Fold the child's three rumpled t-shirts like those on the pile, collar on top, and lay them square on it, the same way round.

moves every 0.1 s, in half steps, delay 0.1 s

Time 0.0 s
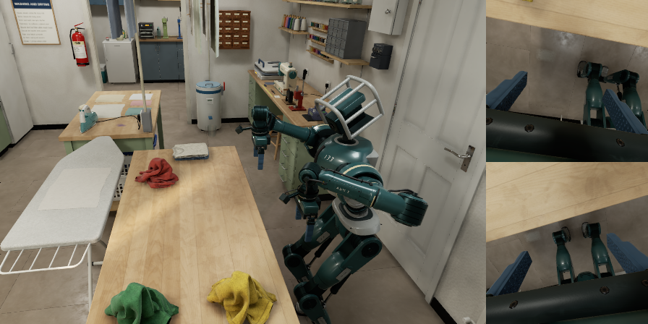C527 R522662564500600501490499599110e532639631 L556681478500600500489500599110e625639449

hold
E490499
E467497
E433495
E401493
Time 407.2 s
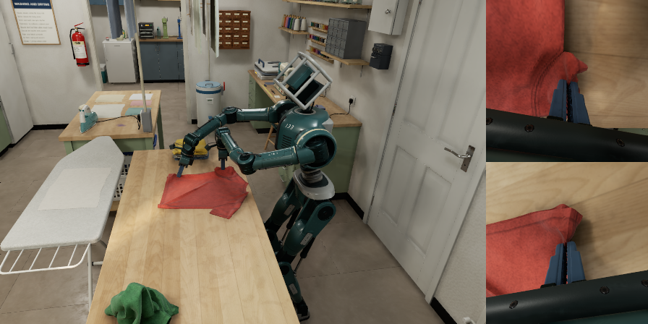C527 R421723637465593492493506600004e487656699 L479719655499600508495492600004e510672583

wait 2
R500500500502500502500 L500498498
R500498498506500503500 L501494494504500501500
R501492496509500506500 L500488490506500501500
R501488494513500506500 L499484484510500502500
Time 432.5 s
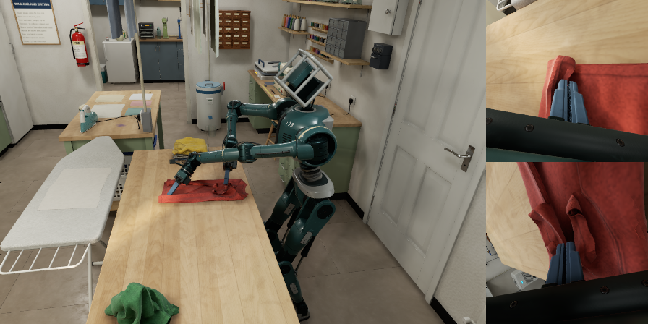C527 R485719612492574433499567574002e494653720 L416723592444565448495559580002e509662588

R499510506497496495500 L499504504493502503500
R499506504 Le499506494
hold
hold
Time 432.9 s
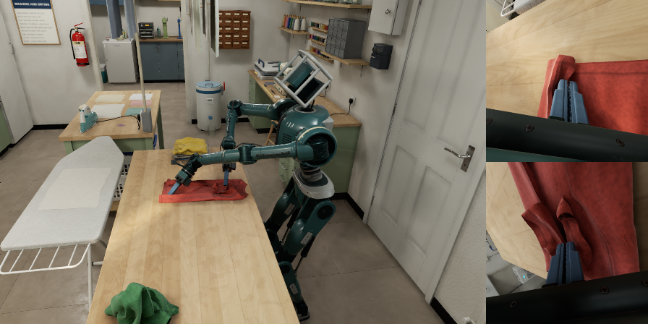C527 R485722614495573432500568573002e495653721 L416724593443562447495562578002e510665590

hold
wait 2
R500500502 L500498502
R499498504500500498500 L501496504502502500500
R501496506 L500492510502502502500e499496492
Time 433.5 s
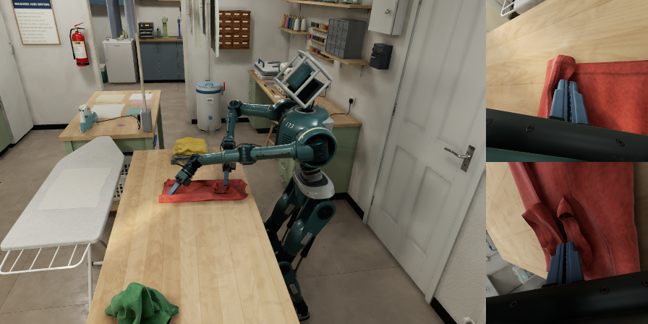C527 R485721614495573432500568573002e495653721 L416723593443562447495562578002e510665589

R501494508500498498500 L500490514502502502500
R502496514498498498500 L500494524504502503500
R501498520498498498500 L497496530503502505500
R501500518498498498500 L497502528503502505500
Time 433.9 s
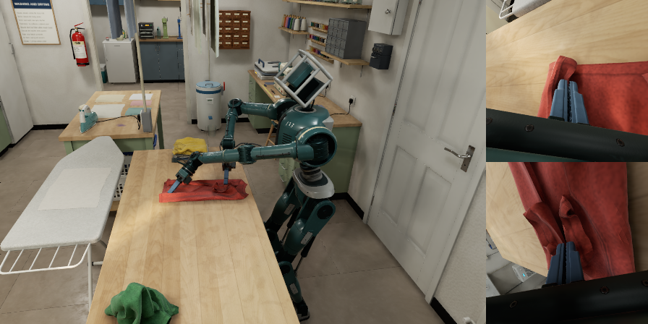C527 R485720616497573432500568573002e496652723 L416722596441562449495560579002e510664589

R498504514498498498500 L498506524504502503500
R499506508 L497506516504502503500
R499504506 L499504508
L500502502
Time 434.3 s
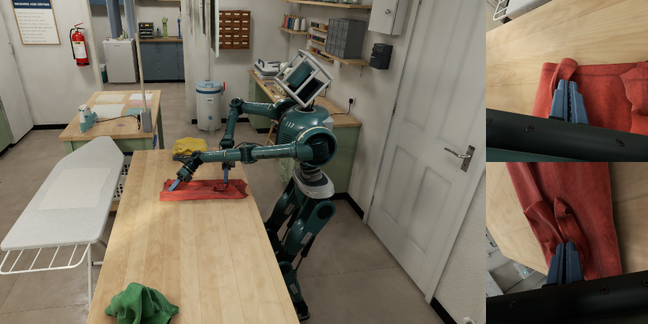C527 R485721619499572431500569572002e497652725 L415722601439562451495558581002e512666594

hold
hold
R500500500500500498514 L500500500500500500514
hold
hold
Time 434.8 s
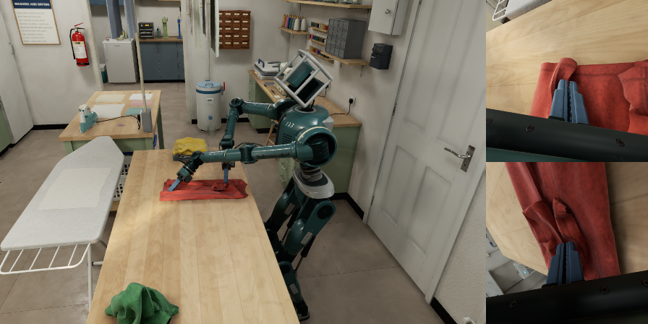C527 R485721619500572431501569572010e497652726 L415723601438562452495558581011e512666594

hold
hold
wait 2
R501498504e507508509 L501496504e489496482
R500492510500500502500 L505488509502498500500
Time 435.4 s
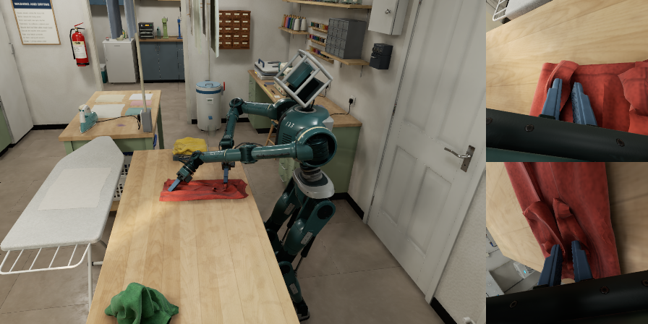C527 R485721619500573431501569573016e497652726 L415723601438562452495558581016e512666594

R499482520 L508474513502498498500
R496472524502500502500 L510458516505498497500
R497468520512498502500 L512454510513498494500
R494464509522498502500 L512452498522500491500
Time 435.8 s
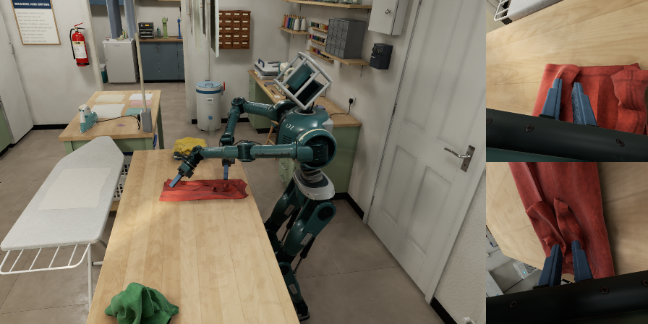C527 R485717623499573432500568573016e500651730 L417716605440564453495556583016e509661590

R492462501528498501500 L510452488526500490500
R490464498531498499500e478448462 L509454483528502490500
R488470500529496499500 L511462482528502490500
R488478500526496500500 L512472478526504492500
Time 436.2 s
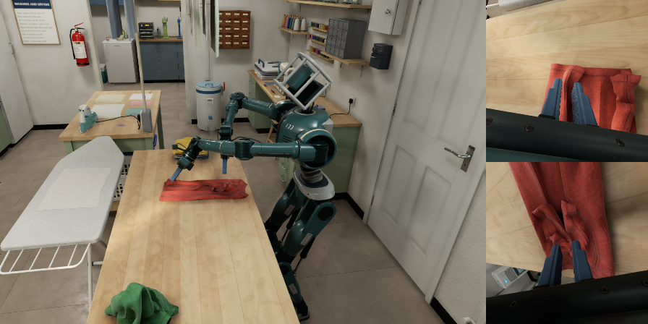C527 R483709624499586448498552586016e497642725 L419706602444576467498539592016e506651575

R490482496524498500500 L511478471524510492500
R491486492522500500500 L510484467524514492500
R490488488520498499500 L513488460524516492500
R486488486518498499500 L516488454523516494500
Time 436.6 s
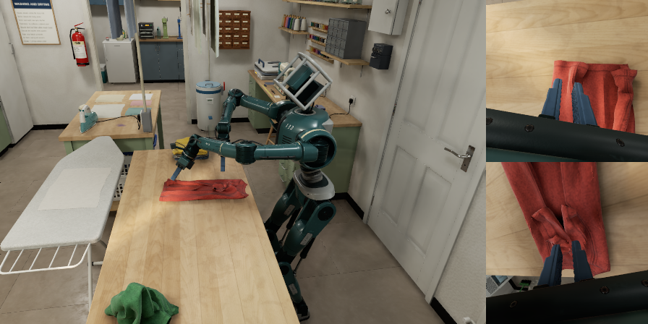C527 R481705623500593464496536593016e494635716 L422702596446583485507522597016e507647558

R485490481519500497500 L519488448523516494500e527498411
R486494477521500497500 L521492445523516494500
R486496473520498499500 L520494439523516494500
R486498473518498499500 L519498436523514494500
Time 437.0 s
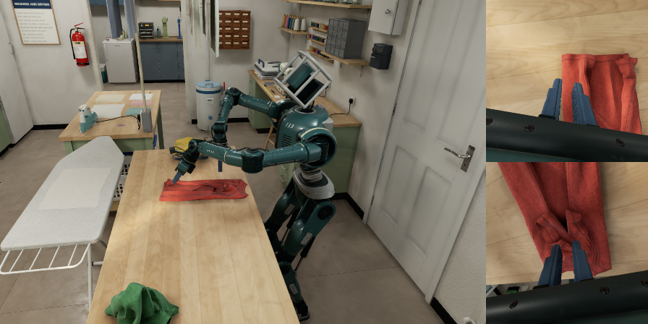C527 R478704619502598478496522597016e490631705 L426700585449586506519504598016e513647539

R488496478516498501500 L516496442519512493500
R490500484512500500500 L514498454515510494500
R494502489508500499500 L509498469509508497500
R497502493 L504498478504504499500
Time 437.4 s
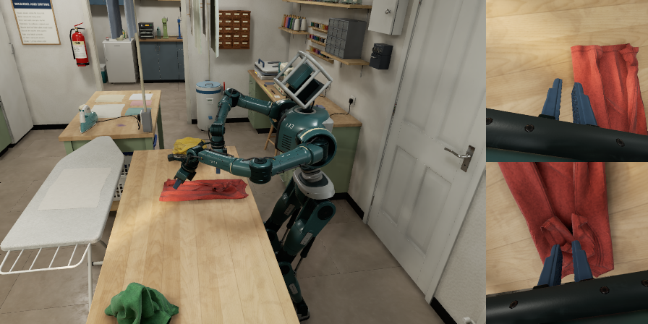C527 R476703614502599489495512599016e488629693 L430699573454586522528491596016e521651527

hold
R500500500500500500500
hold
hold
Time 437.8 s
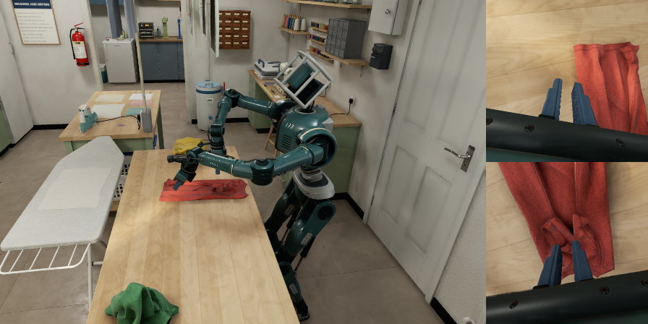C527 R476703614502599490495510599016e488629691 L430699572454586523529489595016e522651525

R500502498502500500540
R505506497502500500540
R509512493504500501540
R513520492506500501540
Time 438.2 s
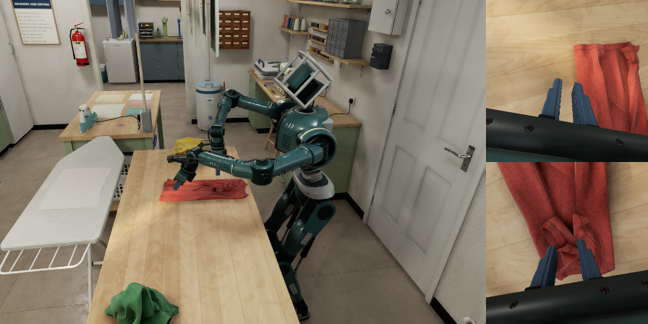C527 R476704613502600491495509599034e488629690 L430699571454586523529490595016e522651525

R518530491508500501540
R518538491510500502533
R515544492510500502500
R511548496510502502500e497514467
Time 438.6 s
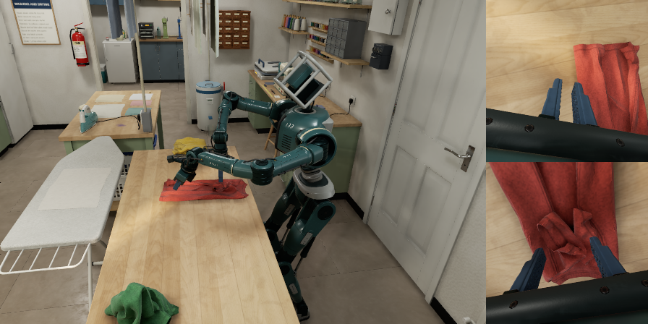C527 R480711612501600497495503600070e487631685 L430699572454586523529490595016e522651525

R507548497
R506546499502500500500
R504538501
R504530503
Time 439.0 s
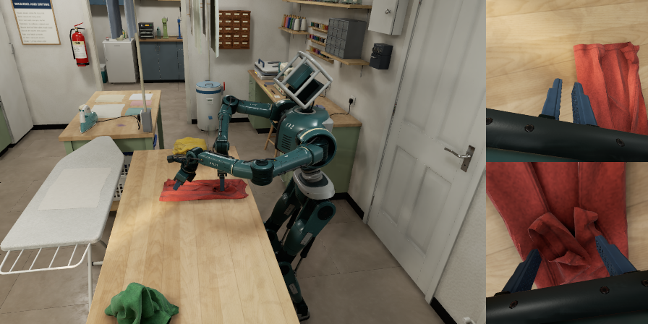C527 R481721611500600501495499600080e487635680 L430699572454586523529490595016e522651525

R502520502
R500512500
hold
hold
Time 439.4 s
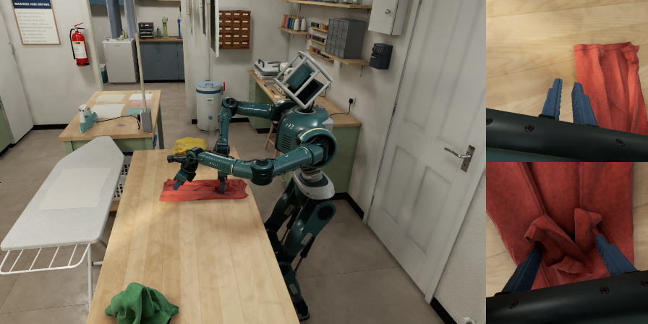C527 R482725611500600501495499600080e486638679 L430699572454586523529490595016e522651525

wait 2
R500502500
hold
R500504500
R500506502
R500506502
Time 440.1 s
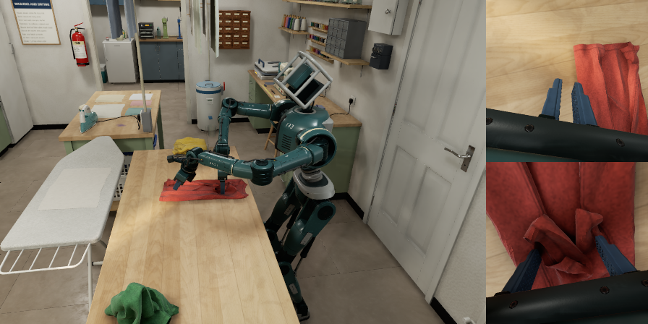C527 R482725611500600501495499600080e486638679 L430699572454586523529490595016e522651525

R500504500
hold
R500502500
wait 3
R502502500
R506502501
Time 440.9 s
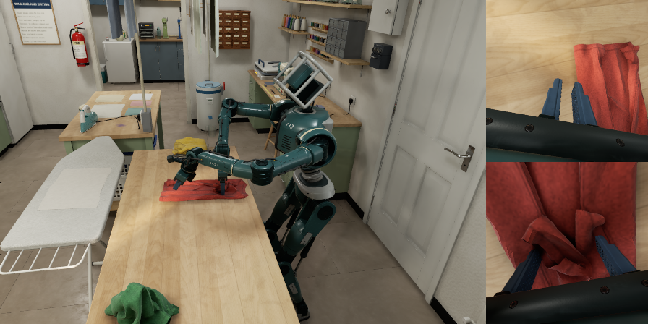C527 R482726611500600501495499600080e486639679 L430699572454586523529490595016e522651525

R510504504500498500500
R513504504500496500500
R519502507500496500500
R525504508500496498500
